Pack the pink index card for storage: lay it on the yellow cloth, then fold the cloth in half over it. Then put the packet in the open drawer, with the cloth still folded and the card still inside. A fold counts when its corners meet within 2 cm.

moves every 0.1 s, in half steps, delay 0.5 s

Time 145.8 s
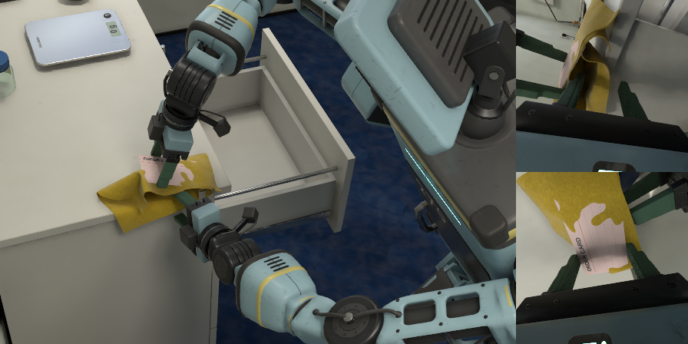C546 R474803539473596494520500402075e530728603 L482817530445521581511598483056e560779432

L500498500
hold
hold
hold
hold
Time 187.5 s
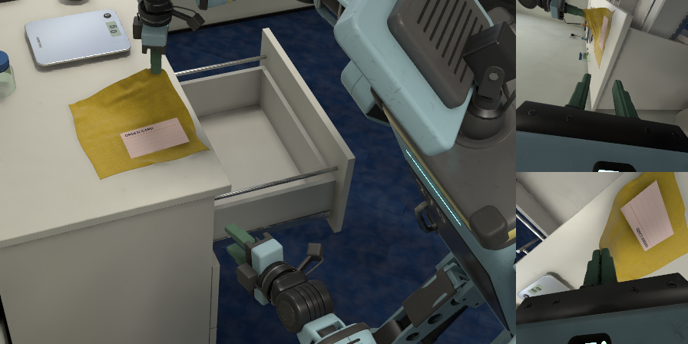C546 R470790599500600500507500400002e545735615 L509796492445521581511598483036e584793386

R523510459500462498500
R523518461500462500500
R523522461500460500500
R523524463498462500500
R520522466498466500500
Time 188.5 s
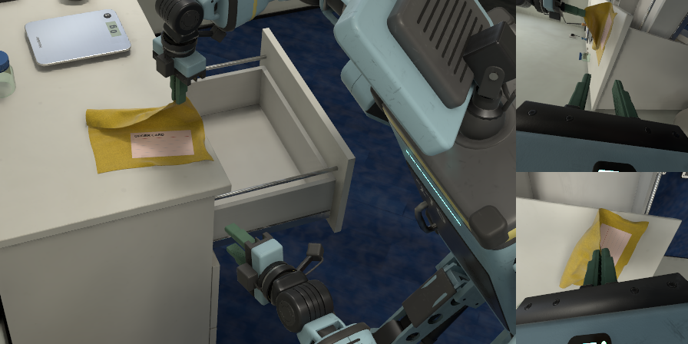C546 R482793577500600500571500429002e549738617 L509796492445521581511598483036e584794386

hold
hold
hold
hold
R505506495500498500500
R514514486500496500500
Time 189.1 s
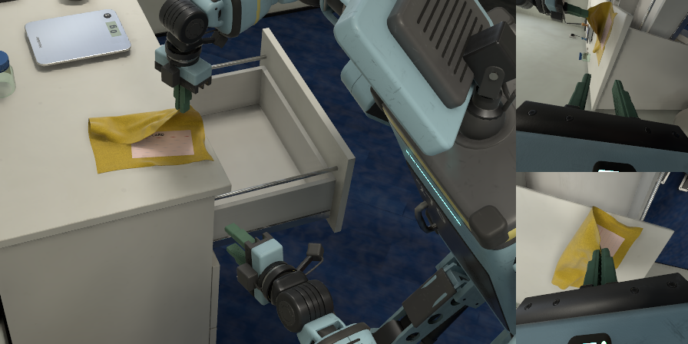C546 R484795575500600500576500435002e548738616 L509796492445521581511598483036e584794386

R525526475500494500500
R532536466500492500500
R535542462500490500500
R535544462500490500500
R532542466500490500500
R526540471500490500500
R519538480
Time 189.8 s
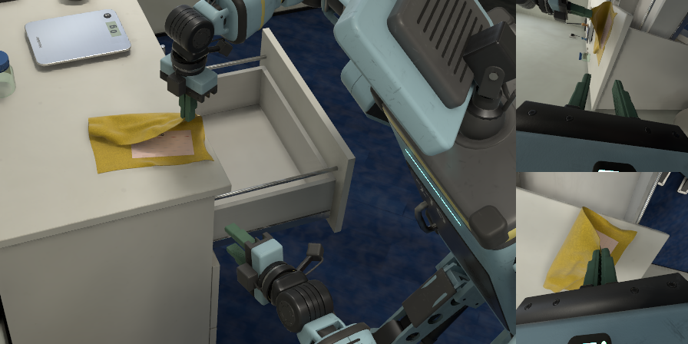C546 R488800570500600500578500438002e549739617 L509796492445521581511598483036e584794386

R512532487498496500500
R507522493
R502512498500498500524
hold
hold
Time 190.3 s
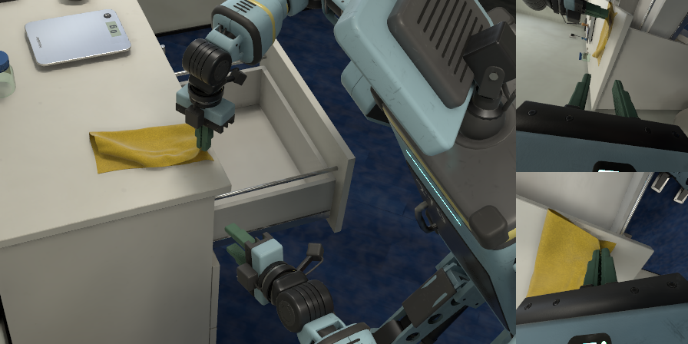C546 R496811562500600500583500444002e548739616 L509796492445521581511598482036e584794386

R500500500
hold
hold
R500490500
R498478500
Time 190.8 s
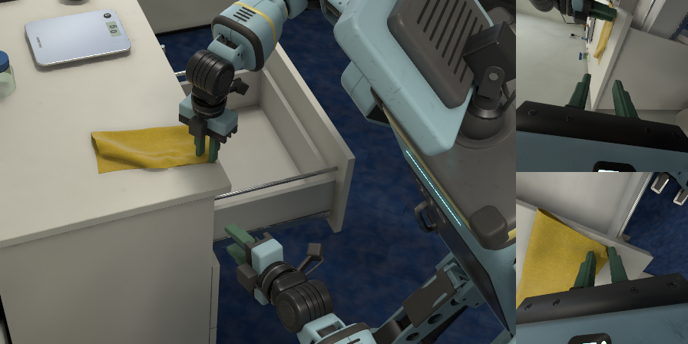C546 R497814561500600500584500445026e547738616 L509796492445521581511598483036e584794386

R488460501500504500500
R473452505500512500500
R449460506500530500500
R431476508500548498500
R418490508500560498500
R414496510500566500503
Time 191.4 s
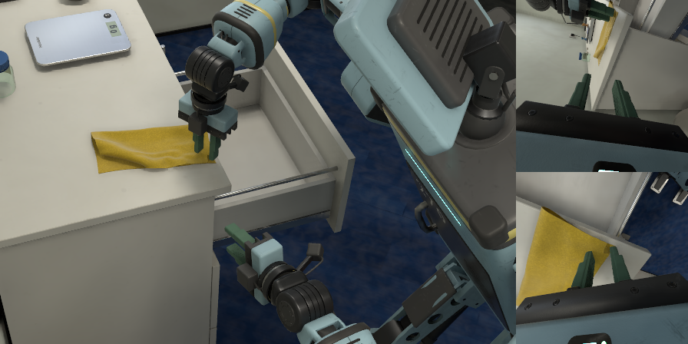C546 R497811561500600500584500445026e547739616 L509796492445521581511598483036e584794386

R414498510500568502500
R414498510500570502500
R412498509500568500500e448484451
R416498510500564500500
R435500506500552502500
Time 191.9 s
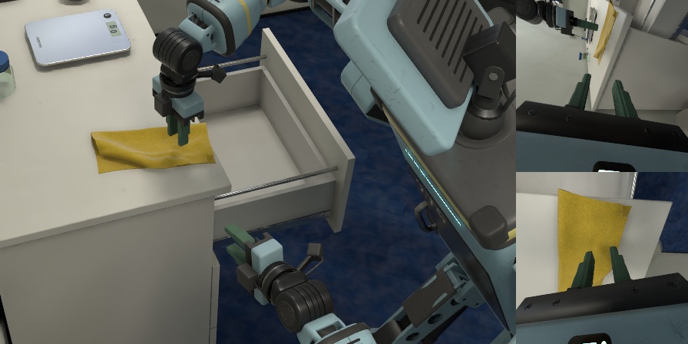C546 R480804563501600500556499417028e539732611 L509796492445521581511598483036e584794386

R457498505500536502500
R479498503500518502500
R494500501
hold
hold
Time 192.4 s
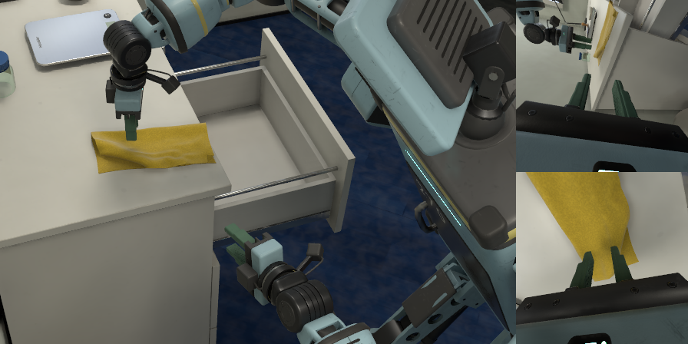C546 R457803566501600500497500400029e524726598 L508796492445521581511598482036e584794386

R495510489500504500500
R491520477500512500496
R488532468500516500500
R488542468500514500500
R492540481500510500500
R497532494
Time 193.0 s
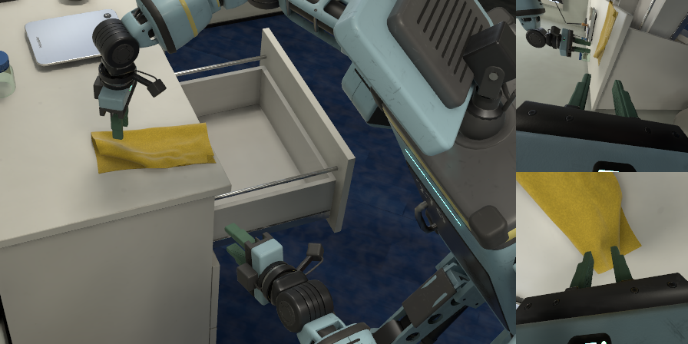C546 R453803566500600500485500401029e520725593 L509796492445521581511598483036e584794386

R498520500
R500512500
hold
hold
hold
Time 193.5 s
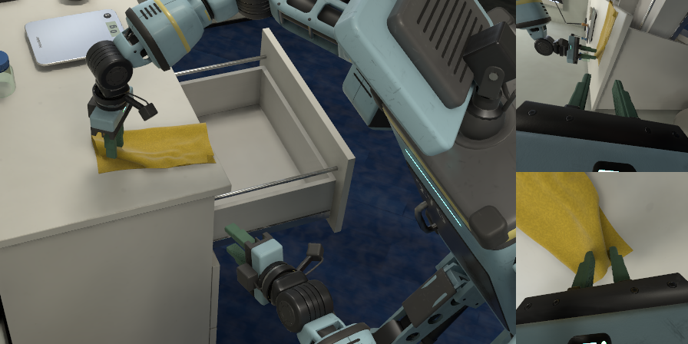C546 R450813559500600500474500403025e516728587 L509796492445521581511598483036e584794386

R502500502500500500492
R503500506500500500484
R503500510
R501500510500500500495
R501502510
R503502508
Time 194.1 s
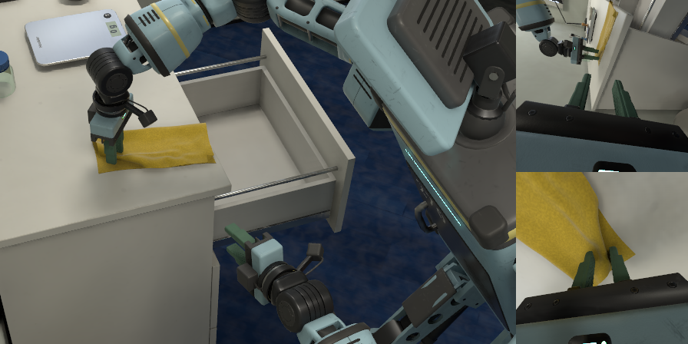C546 R450815559500600500474500403025e515729587 L509796492445521581511598483036e584794386

hold
R501500504
R500494502498500500500
R501486504494500501500
R503474506485500504500
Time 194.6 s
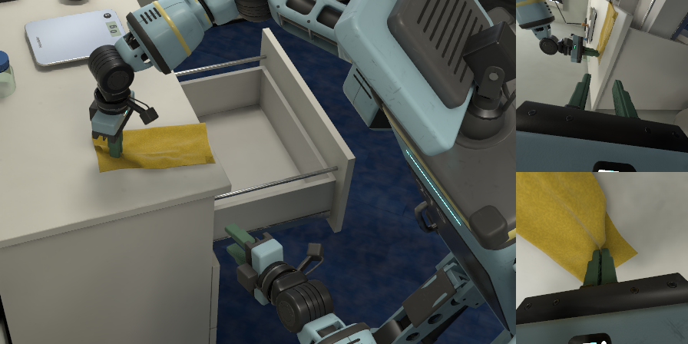C546 R451815562500600500474500403002e516729588 L509796492445521581511598483036e584794386

R505466511479500505500
R506464517473500509500
R506466519469500508500
R506472515471500506500
R505482511481500506500
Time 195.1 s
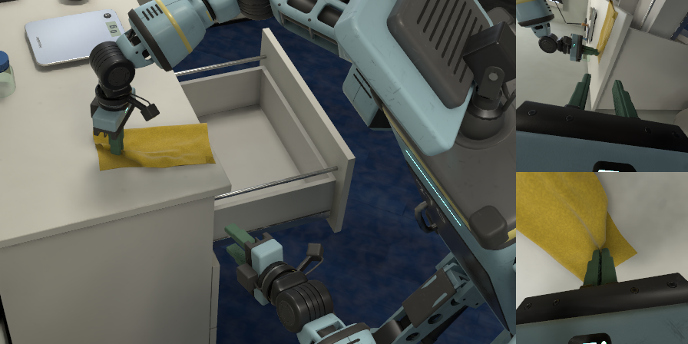C546 R451813563499600497474497404002e519728592 L509796492445521581511598483036e584794386

R501490504490498503500
hold
R500500500500500500500
hold
hold
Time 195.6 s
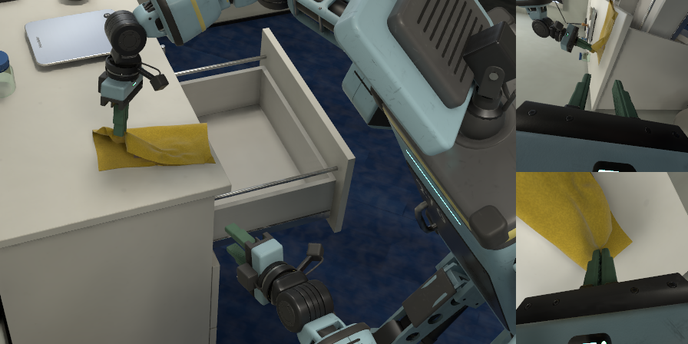C546 R453804567493596473475472408002e528730603 L509796492445521581511598482036e584794386

R497504494
R494510487
R490520483502500498500
R488526480504500499500
R490530485508500497500
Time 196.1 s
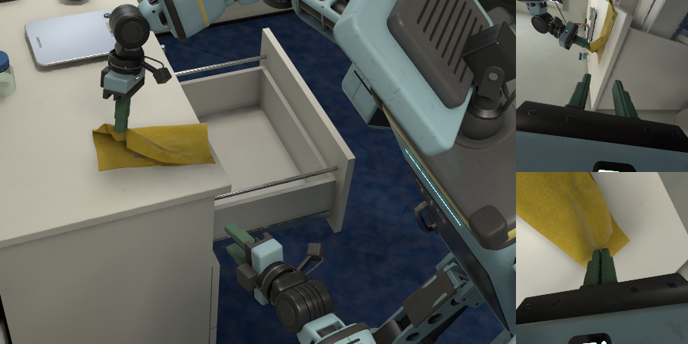C546 R453803567492595470475469408002e529731603 L509796492445521581511598483036e584794386

R493530491512500498500
R497524496512500498500
R498514500508500499528
R500508502504500499500
hold
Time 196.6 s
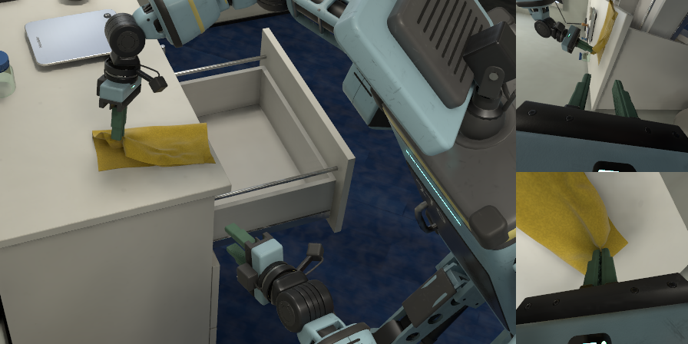C546 R451808563493596472475471407002e524731598 L509796492445521581511598482036e584794386

hold
R500496500
R500486500
R500474500502502500496
R500470496513504496500
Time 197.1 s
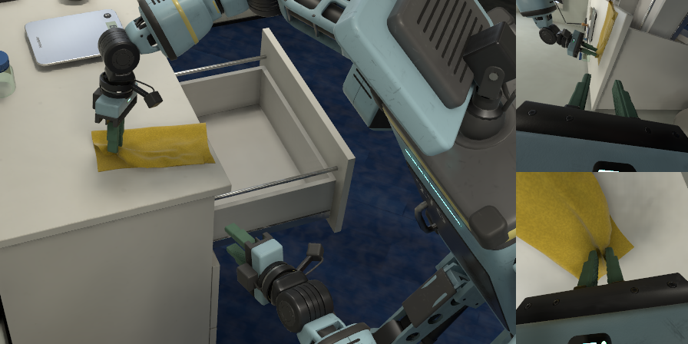C546 R450812563495598480475479406028e521731595 L509796492445521581511598483036e584794386

R499470492523506493497
R495476489527508493500
R497484492523508493500e478488469
R499490496515504496500
hold
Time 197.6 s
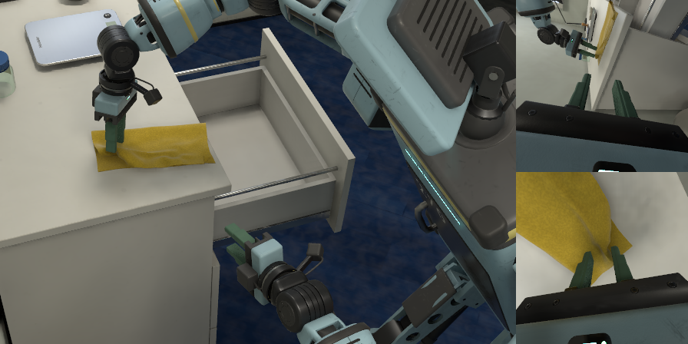C546 R450809563495598481474481405026e521728595 L509796492445521581511598482036e584794386

hold
hold
R502520496500500500504
R505540493
R505546493
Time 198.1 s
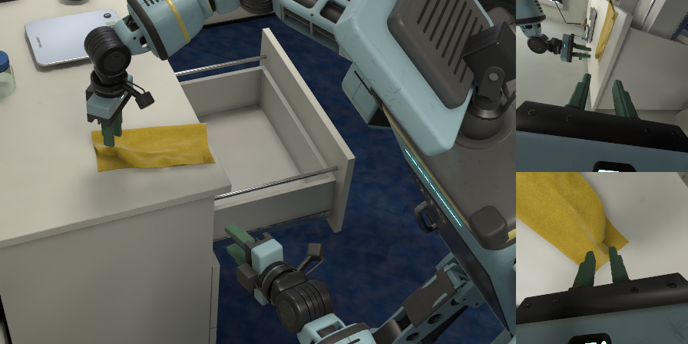C546 R450804561500600500468500405023e517725589 L509796492445521581511598483036e584794386

R500538496
R500528500
R500516500
R500508500
hold
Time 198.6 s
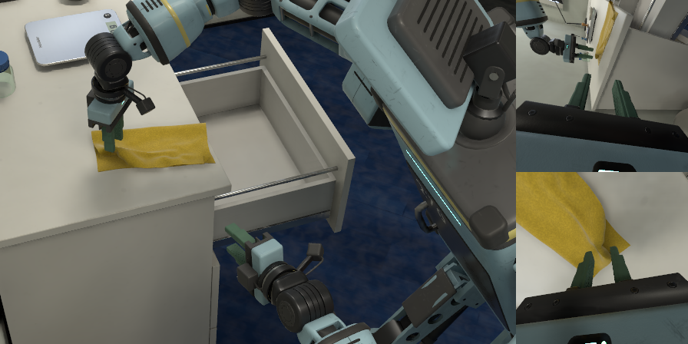C546 R450809560500600500468500405027e516727588 L509796492445521581511598482036e584794386

hold
hold
R501500504500500500491
R503500506500500500482
R503500508
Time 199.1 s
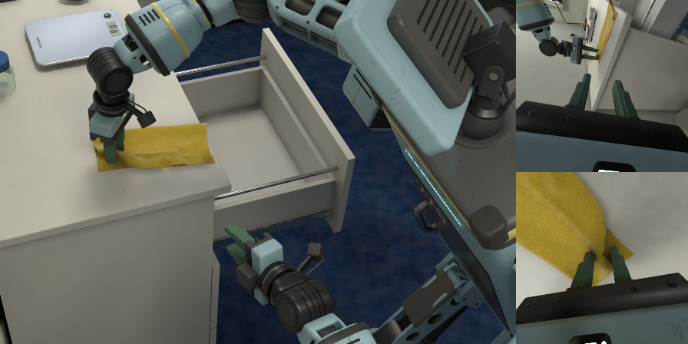C546 R450815560500600500468500405027e515729587 L509796492445521581511598483036e584794386

R503500510500500500495
R503502510
R503502510
hold
R501500504
R502494502498500500500
